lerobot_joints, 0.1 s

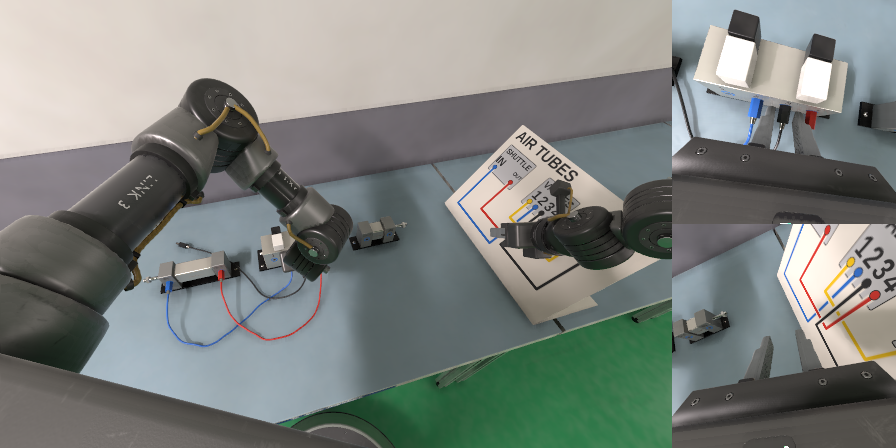R joints 100 50 -121 117 -35 -34 -51, 592 -276 177, 64 17 -75, 26 -97 0, 32. L joints 91 3 -134 109 -72 -37 48, 515 180 50, 50 25 -83, 45 -89 0, 25. Torso joints 779. Base. Head 12 50. Camera 127 16 671, 64 13 -76, 20 -98 0
{"right_j1.pos": 100.3, "right_j2.pos": 49.5, "right_j3.pos": -121.4, "right_j4.pos": 116.9, "right_j5.pos": -35.1, "right_j6.pos": -34.0, "right_j7.pos": -50.9, "right_grip.pos": 29, "left_j1.pos": 91.5, "left_j2.pos": 3.4, "left_j3.pos": -134.1, "left_j4.pos": 108.7, "left_j5.pos": -72.3, "left_j6.pos": -37.1, "left_j7.pos": 47.9, "left_grip.pos": 23, "t1.pos": 779.4, "forward.pos": 0.0, "left.pos": 0.0, "turn_left.pos": 0.0, "pan.pos": 11.5, "tilt.pos": 49.5}

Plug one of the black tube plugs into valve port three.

{"right_j1.pos": 100.3, "right_j2.pos": 49.4, "right_j3.pos": -121.4, "right_j4.pos": 116.9, "right_j5.pos": -35.2, "right_j6.pos": -33.9, "right_j7.pos": -50.8, "right_grip.pos": 29, "left_j1.pos": 91.5, "left_j2.pos": 3.6, "left_j3.pos": -133.9, "left_j4.pos": 108.7, "left_j5.pos": -72.1, "left_j6.pos": -36.9, "left_j7.pos": 47.6, "left_grip.pos": 27, "t1.pos": 779.4, "forward.pos": 0.0, "left.pos": 0.0, "turn_left.pos": 0.0, "pan.pos": 11.4, "tilt.pos": 49.5}
